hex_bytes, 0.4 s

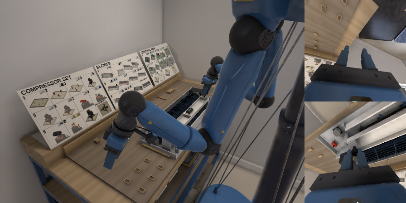R 338 532 1135, -17 97 20, -78 0 -62, 18. L -142 452 462, -37 93 3, -23 -6 -97, 39. Base. Camera 666, -1 46 89, 100 2 0

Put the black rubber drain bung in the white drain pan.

7FD7F9844800800800FFF800800800800800800952800800800
